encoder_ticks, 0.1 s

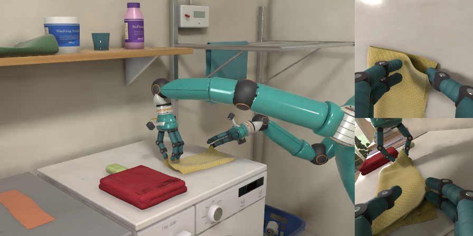R joints 76 -8 -24 85 41 -53 88, 519 311 892, 26 93 -24, 88 -33 -33, 34, tips 0 -27 145, 12 25 146, -12 25 146. L joints -44 142 54 40 -55 96 -16, 541 527 893, -17 0 -99, 98 -6 -17, 34, tips 0 26 145, 12 -25 146, -12 -25 147. Torso joints 332. Camera -362 1394 1317, 69 -69 -23, -71 -71 0
2912,1954,1780,3014,2518,1441,3047,34,0,-27,145,12,25,146,-12,25,146,1549,3662,2665,2505,1428,3138,1871,34,0,26,145,12,-25,146,-12,-25,147,332

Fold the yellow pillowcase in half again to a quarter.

2905,1964,1784,3036,2522,1427,3050,35,0,-27,145,12,25,146,-12,26,146,1574,3645,2664,2531,1419,3123,1877,36,0,27,145,12,-25,146,-12,-25,146,332
